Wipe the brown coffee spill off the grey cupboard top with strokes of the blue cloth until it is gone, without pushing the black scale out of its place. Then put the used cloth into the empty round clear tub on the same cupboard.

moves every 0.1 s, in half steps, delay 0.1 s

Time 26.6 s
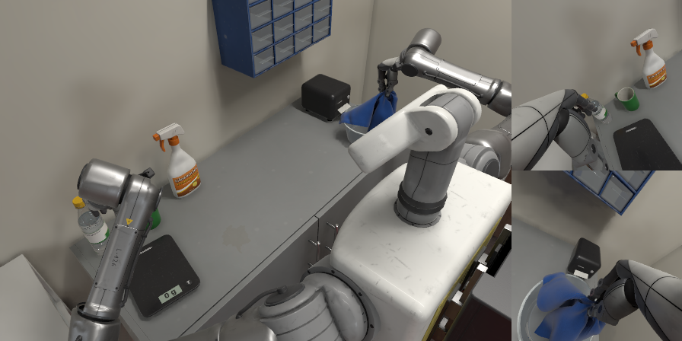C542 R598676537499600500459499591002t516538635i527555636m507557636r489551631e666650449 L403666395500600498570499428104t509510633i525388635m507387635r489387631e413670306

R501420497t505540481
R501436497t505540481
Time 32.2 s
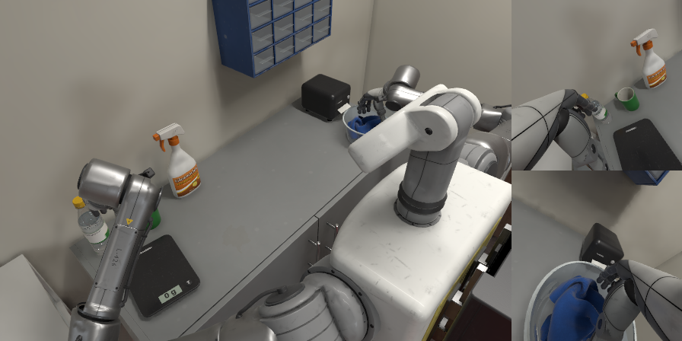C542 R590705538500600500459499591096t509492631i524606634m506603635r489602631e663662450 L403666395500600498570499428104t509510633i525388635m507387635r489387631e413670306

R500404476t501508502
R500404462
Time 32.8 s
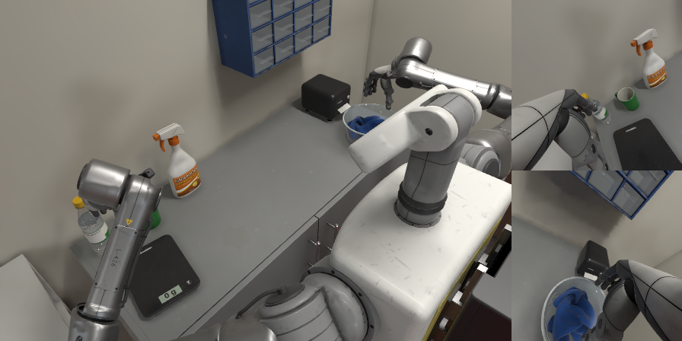C542 R590680527499600501459499591086t510500634i524602635m506602635r489603631e667652448 L403666394500600498570499428104t509510633i525388635m507387635r489387631e413670306

R500480476
R499490487
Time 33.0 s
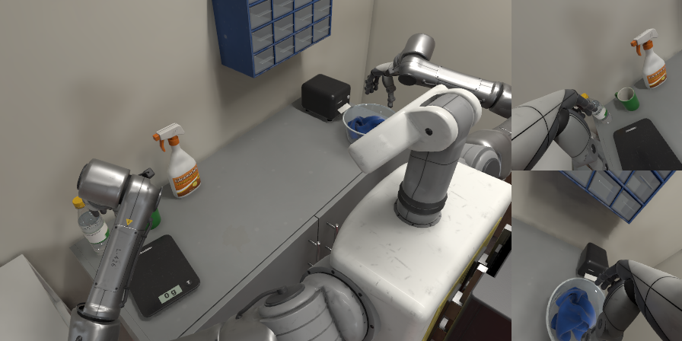C542 R590678525500600501459499591086t510500634i524602635m506602635r489603631e668652447 L403667395500600498570499428104t509510633i525388635m507387635r489387631e413670306

hold
hold
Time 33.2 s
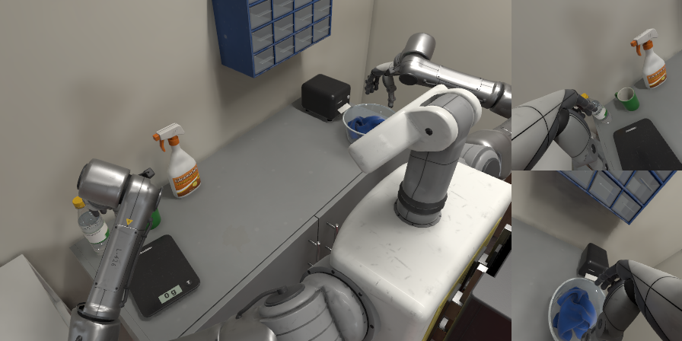C542 R590678525500600500459499591086t510500634i524602635m506602635r489603631e668651447 L403666395500600498570499428104t509510633i525388635m507387635r489387631e413670306

hold
hold
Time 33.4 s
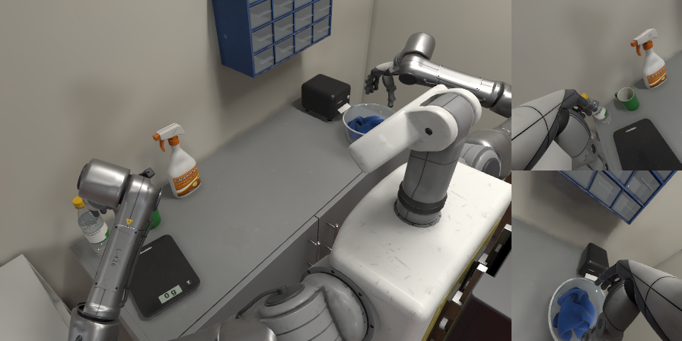C542 R590678525500600500459500591086t510500634i524602635m506602635r489603631e668651447 L403667395500600498570499428104t509510633i525388635m507387635r489387631e413670306

hold
hold
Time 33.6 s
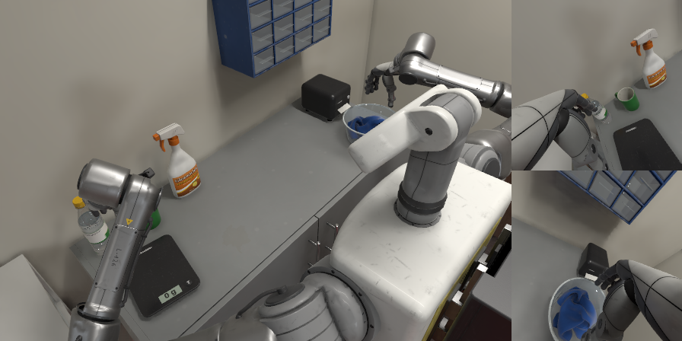C542 R590678525500600500459500591086t510500634i524602635m506602635r489603631e668651447 L403666395500600498570499428104t509510633i525388635m507387635r489387631e413670306

R501498497
hold
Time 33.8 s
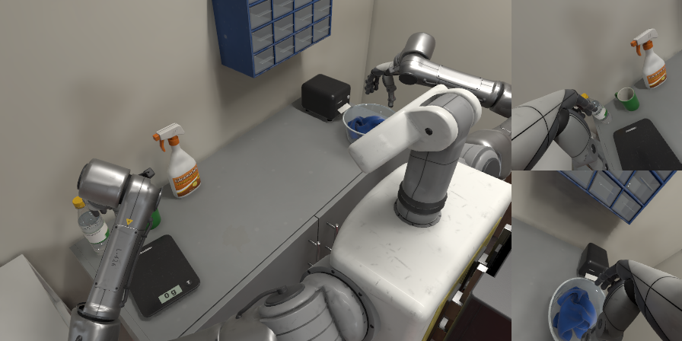C542 R590678525500600500459500591086t510500634i524602635m506602635r489603631e668651447 L403666395500600498570499428104t509510633i525388635m507387635r489387631e413670306

hold
hold
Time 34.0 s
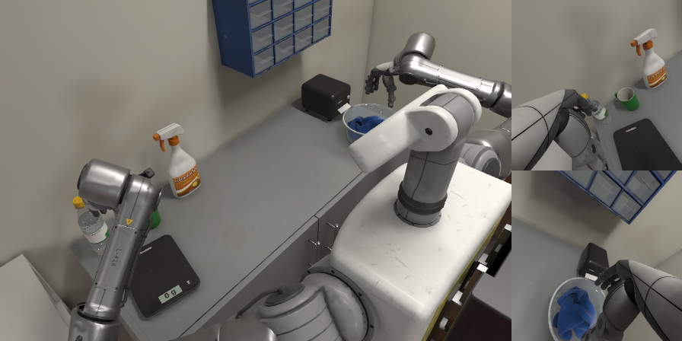C542 R590678525500600500459500591086t510500634i524602635m506602635r489603631e668651447 L403666395500600498570499428104t509510633i525388635m507387635r489387631e413670306

hold
hold
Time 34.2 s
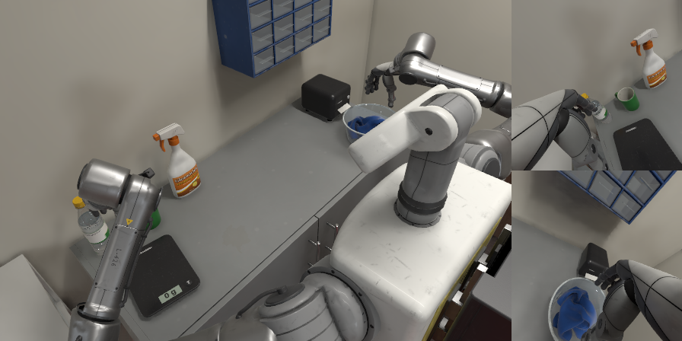C542 R590678525500600500459500591086t510500634i524602635m506602635r489603631e668651447 L403666395500600498570499428104t509510633i525388635m507387635r489387631e413670306

hold
hold
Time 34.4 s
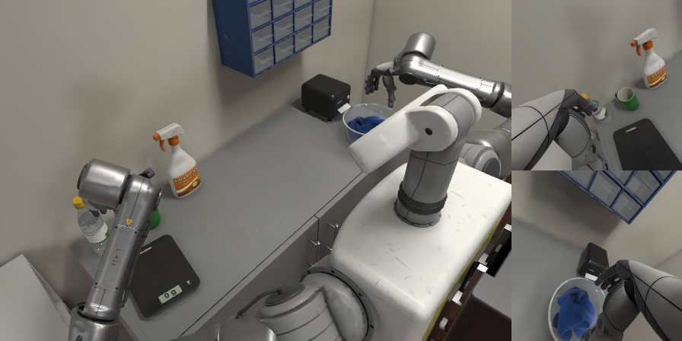C542 R590678525500600500459500591086t510500634i524602635m506602635r489603631e668651447 L403667395500600498570499428104t509510633i525388635m507387635r489387631e413670306

hold
hold
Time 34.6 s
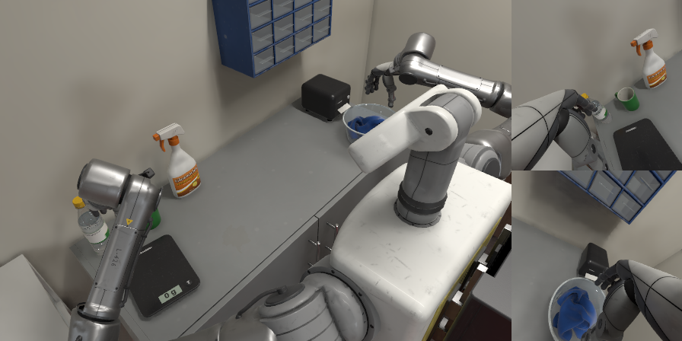C542 R590678525500600500459500591086t510500634i524602635m506602635r489603631e668651447 L403667395500600498570499428104t509510633i525388635m507387635r489387631e413670306

hold
hold
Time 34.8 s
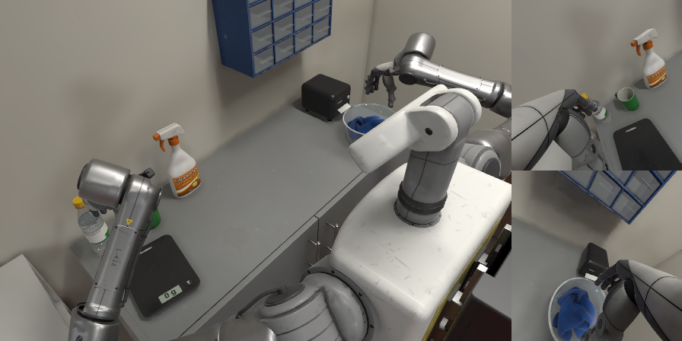C542 R590678525500600500459500591086t510500634i524602635m506602635r489603631e668651447 L403667395500600498570499428104t509510633i525388635m507387635r489387631e413670306

done
